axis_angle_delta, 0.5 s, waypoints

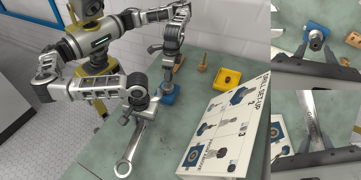R 537 -135 150, 0 -1 -100, -90 -45 0, 37. L 437 133 159, 0 0 -100, -47 88 0, 54. Base. Camera 807 -340 713, -55 39 -74, 66 74 -9

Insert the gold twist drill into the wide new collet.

right position: -0.1 0.0 0.3; rotation: 1.00 -0.03 -0.09 0.1; gripper: 2.7
left position: 0.0 1.8 3.8; rotation: -0.01 -0.01 1.00 8.5; gripper: 6.1
base: 0.0 0.0 0.0
